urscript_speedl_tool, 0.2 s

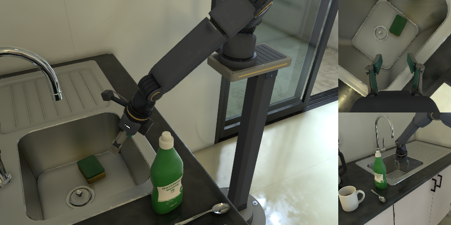R -138 580 649, -41 89 18, 40 0 92, 63. Camera 1473, 0 59 80, 100 1 0

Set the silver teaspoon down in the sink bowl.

speedl(in_tool([-0.171, 0.038, -0.155, 0.16, -0.14, -0.40]), a=5)
rq_move(97)
